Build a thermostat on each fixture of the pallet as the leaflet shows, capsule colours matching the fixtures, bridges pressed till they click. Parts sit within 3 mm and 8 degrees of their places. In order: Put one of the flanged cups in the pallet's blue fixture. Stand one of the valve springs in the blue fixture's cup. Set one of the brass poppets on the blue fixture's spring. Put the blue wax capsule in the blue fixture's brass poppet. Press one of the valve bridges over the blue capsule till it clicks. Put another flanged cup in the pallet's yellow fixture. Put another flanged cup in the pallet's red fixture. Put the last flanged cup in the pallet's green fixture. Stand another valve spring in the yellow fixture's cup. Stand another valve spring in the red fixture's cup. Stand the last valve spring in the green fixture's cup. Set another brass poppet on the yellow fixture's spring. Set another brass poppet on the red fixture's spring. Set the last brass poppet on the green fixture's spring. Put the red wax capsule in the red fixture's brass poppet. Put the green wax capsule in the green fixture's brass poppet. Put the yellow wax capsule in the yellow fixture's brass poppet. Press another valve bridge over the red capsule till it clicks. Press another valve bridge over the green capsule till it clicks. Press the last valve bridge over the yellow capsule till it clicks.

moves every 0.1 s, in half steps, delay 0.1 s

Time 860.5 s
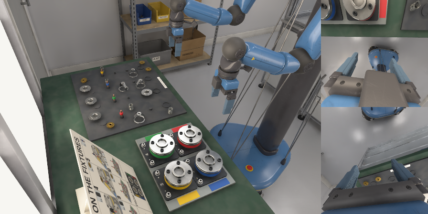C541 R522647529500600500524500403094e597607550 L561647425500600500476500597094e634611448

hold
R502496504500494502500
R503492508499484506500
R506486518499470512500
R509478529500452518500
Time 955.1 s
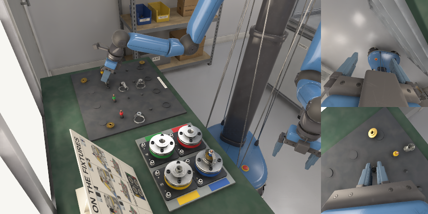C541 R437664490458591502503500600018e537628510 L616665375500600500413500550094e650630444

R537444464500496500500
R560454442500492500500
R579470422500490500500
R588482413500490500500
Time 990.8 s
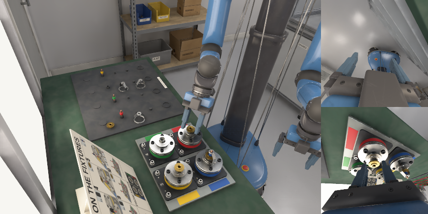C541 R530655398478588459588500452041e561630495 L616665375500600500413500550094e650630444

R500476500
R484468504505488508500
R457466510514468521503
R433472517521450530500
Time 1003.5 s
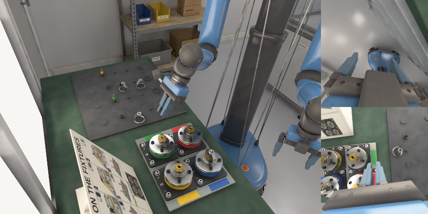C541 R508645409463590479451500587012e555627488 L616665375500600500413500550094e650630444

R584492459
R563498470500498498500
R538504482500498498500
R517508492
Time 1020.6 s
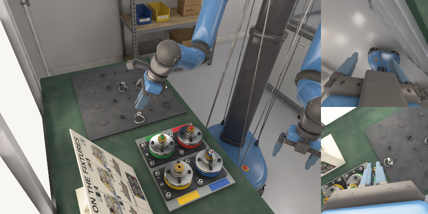C541 R486639409458591496489499599012e544621478 L616665375500600500413500550094e650630444

R565494389498490500500
R565496389498490500500
R563498389500490498500
R563500389500490498500
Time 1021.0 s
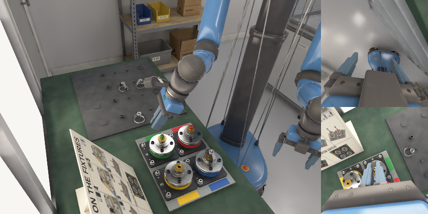C541 R501639384458590493482499598012e548612463 L616665375500600500413500550094e650630444

R564504393498490500500
R555512408498492500500
R541520430498494500500
R524522457
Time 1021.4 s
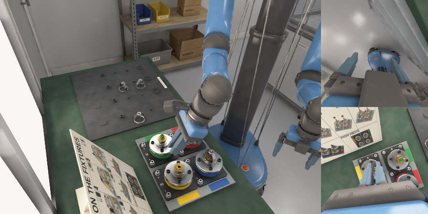C541 R514641363458590491476499597012e553598448 L616666375500600500413500550094e650630444

R508520483498498498500
R500512496
R496504500
hold
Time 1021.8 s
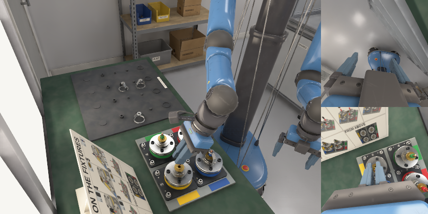C541 R516644358459591489474500597012e554593444 L616665375500600500413500550094e650630444

hold
R500500500
hold
hold
hold
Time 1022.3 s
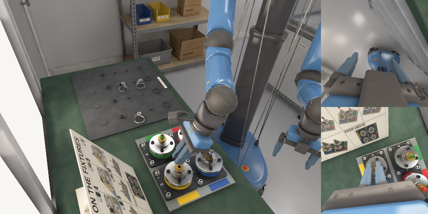C541 R516644358459591489474500597012e554593444 L616665375500600500413500550094e650630444

hold
R500508502
R500516502
R500522500
R500526500
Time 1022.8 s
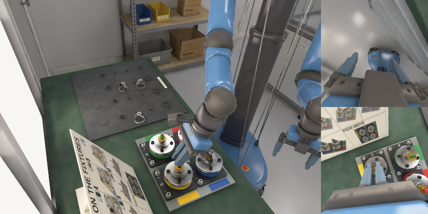C541 R516647359459591489474500597012e554594444 L616665375500600500413500550094e650630444

R500524500
R500518500
R500508500
hold
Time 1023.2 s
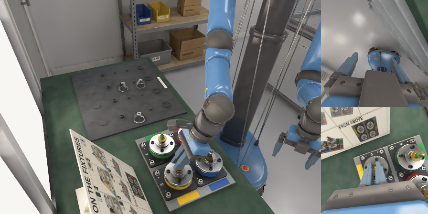C541 R516651359459591489474500597012e554593444 L616665375500600500413500550094e650630444

hold
R500502502500500500512
hold
hold
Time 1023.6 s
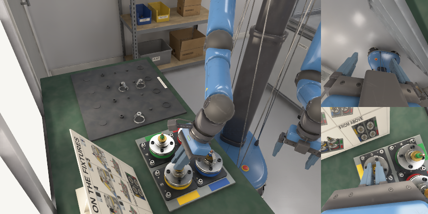C541 R516651359459590489474500597012e554593444 L616665375500600500413500550094e650630444

R500502500
hold
hold
R500490502
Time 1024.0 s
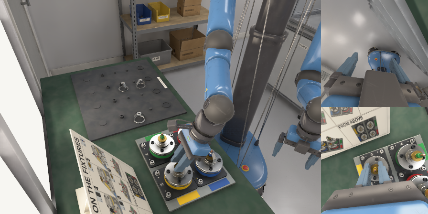C541 R516652359459591489474500597024e554593444 L616665375500600500413500550094e650630444

R500476500
R499462506500500500533
R494450519500502502500
R482456542500504504500
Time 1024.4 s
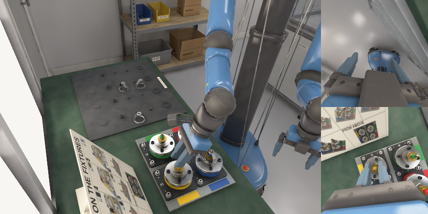C541 R516646360459591489474500597024e554594444 L616665375500600500413500550094e650630444

R469474571498508504500
R459490597499512506500
R453498613501514506500
R454504619501518506500
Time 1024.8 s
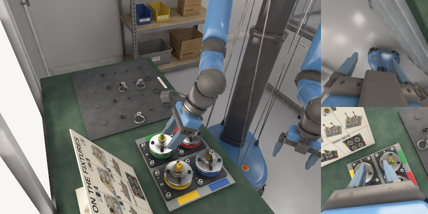C541 R508640377455589491481500598056e553607455 L616665375500600500413500550094e650630443

R454506619501520506500
R456508619501520506500
R458512619501522506500
R460514623502526504500
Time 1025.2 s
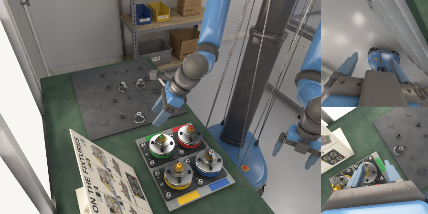C541 R498642403450587497495501600057e552620473 L616665375500600500413500550094e650630444

R462516622502528502500
R464518622502530502500
R466518622502532502500
R470518624500534500500
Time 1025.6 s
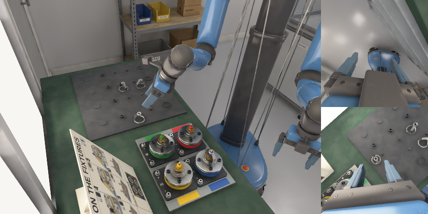C541 R490645430450586508517500599057e552627488 L616665375500600500413500550094e650630444

R474518623500538498500
R476516625502542498500
R478516623500542498500
R482518622500544498500
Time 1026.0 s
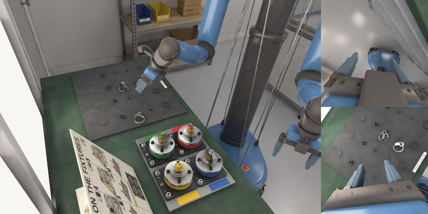C541 R484649457456587522545500590057e554631501 L616665375500600500413500550094e650630444

R484518620500544498500
R485520610500540498500
R489524590500534498500
R492526559500524498500
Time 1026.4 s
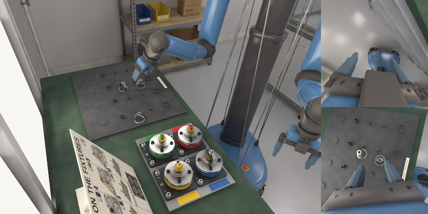C541 R480653482466588533570500572057e557632509 L616665375500600500413500550094e650630444

R495524529
R499516508
R500508502
R500504502
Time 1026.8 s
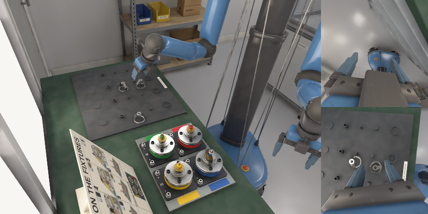C541 R480657488469588535575500566057e558632512 L616665375500600500413500550094e650630444

R500502500500502500500
R500500500
hold
hold
hold
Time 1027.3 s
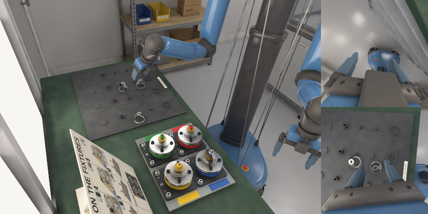C541 R480658488469588535575500566057e558632512 L616665375500600500413500550094e650630444

R498510502
R498522502500502500500
R498534502
R500542502
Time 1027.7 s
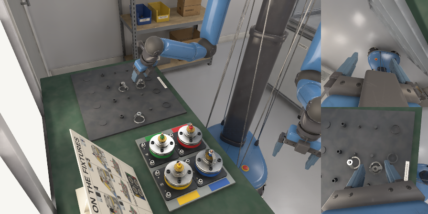C541 R479661488470588536576500565057e559632512 L616665375500600500413500550094e650630444

R500538500
R500528500500500502460
R502514500500500502460
R502504500500500500460
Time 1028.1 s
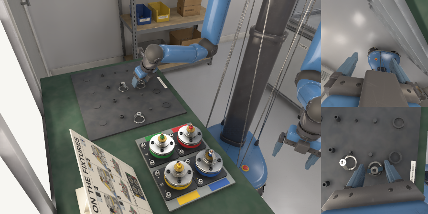C541 R479669489469588536576500565057e561633513 L616665375500600500413500550094e650630444

R500500500
R500498500500500500460
R500498500500500500490
R500496500500500500490
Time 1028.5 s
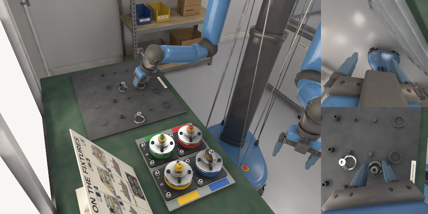C541 R479669488469588536576500565043e561633514 L616665375500600500413500550094e650630444

R500484500500500500490
R502468496500496500500
R508450477500488500500
R515438452502476502500
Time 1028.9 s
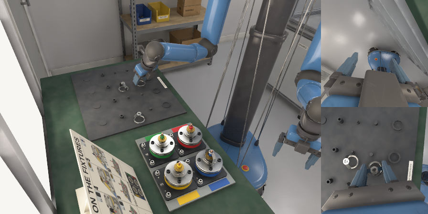C541 R480664487468588535575500567043e560633513 L616665375500600500413500550094e650630444

R524446421504458504500
R534462396504444504500
R539474386502442504500
R542480381500442504500
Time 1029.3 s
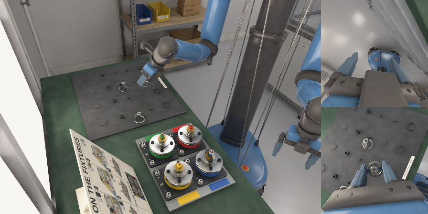C541 R486653468455586525547500588043e560632511 L616665375500600500413500550094e650630444

R549482383500444504500
R555484386500448502500
R559484388498454500500
R563484389498458500500
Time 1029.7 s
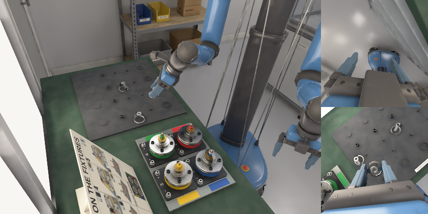C541 R498649443447585505508499600043e561632506 L616665375500600500413500550094e650630444

R568482393500460498500
R572482394500464496500
R576482398499466494500
R577482402501470492500
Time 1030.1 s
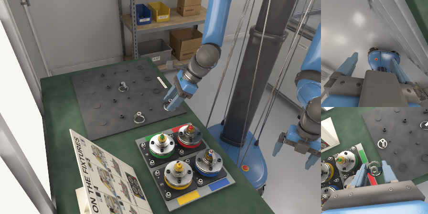C541 R513645419449585490479499598043e561630496 L616665375500600500413500550094e650630444

R570486415501474492500
R559490432501480494500
R540496456500486496500
R521498474500492496500
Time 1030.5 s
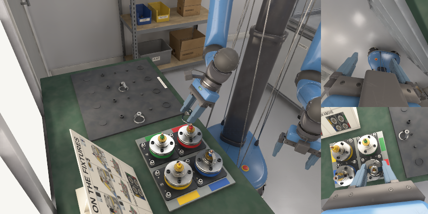C541 R528642402455588482462499593043e562626484 L616666375500600500413500550094e650630444

R509500489
R504502498
hold
hold
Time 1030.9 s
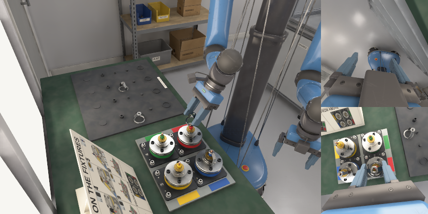C541 R530643399457588481460500592043e563626482 L616665375500600500413500550094e650630444

hold
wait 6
R498508500
R498516500
R498520500
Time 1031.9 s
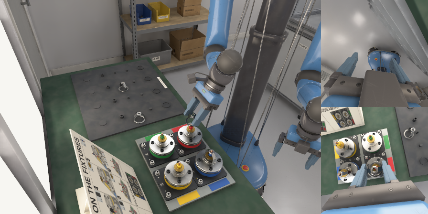C541 R530643399457588481460500592043e563626482 L616665375500600500413500550094e650630444

R500524500
R500526502
R500526502
R500526500
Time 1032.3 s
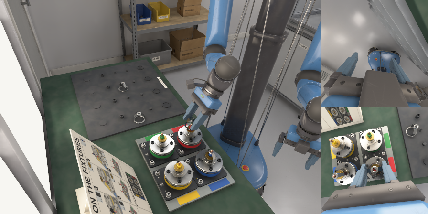C541 R530649399457588482460500592043e563626484 L616665375500600500413500550094e650630444

R500526500
R500522500
R500516500
R500508500
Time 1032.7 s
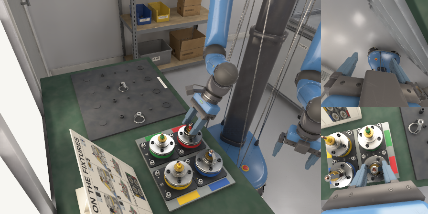C541 R529654399457588481460500592043e563627486 L616665375500600500413500550094e650630444

R500502502
hold
hold
R500506500
R500512500
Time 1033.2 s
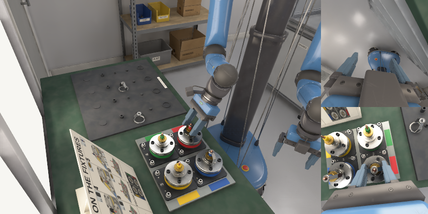C541 R529655399457588481460500592043e563627486 L616665375500600500413500550094e650630444

R498518500
R498524500
R498528500
R498532500
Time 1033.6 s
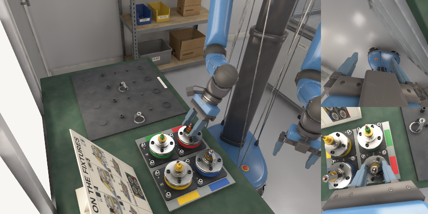C541 R529656399456588480460500592043e563627486 L616665376500600500413500550094e650630444

hold
hold
R498526500
R500520500
R502512500
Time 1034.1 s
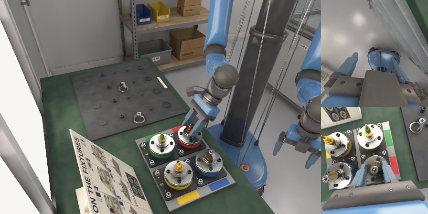C541 R529656399456587480460501592043e563627486 L616665376500600500413500550094e650630444

R502506502
R504504502
R504502502502500498512
hold
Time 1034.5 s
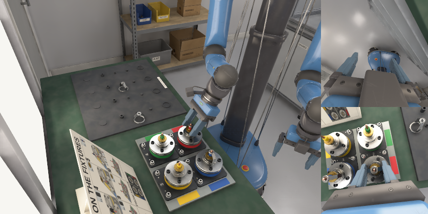C541 R529656399456588481460500592043e563627486 L616665375500600500413500550094e650630443

hold
hold
hold
hold
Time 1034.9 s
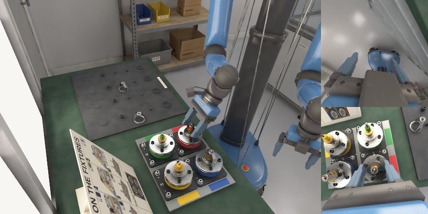C541 R530656399457588482460500592055e563627486 L616665375500600500413500550094e650630443

R500496500
R500484500
R498472500498500500500
R494458503496504496503
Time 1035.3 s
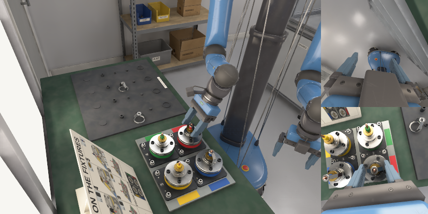C541 R530655399457588482460500592055e563627486 L616665375500600500413500550094e650630444

R487452509491512493500
R468464519480528480500
R447482531469546467500
R436496541468558461500
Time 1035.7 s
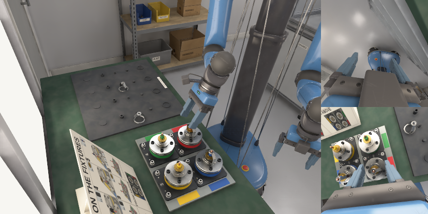C541 R526646401462590478471511595058e561627486 L616665375500600500413500550094e650630444

R432506543474562458500
R432512541479564456500
R432518541485566455500
R432522541494568458500
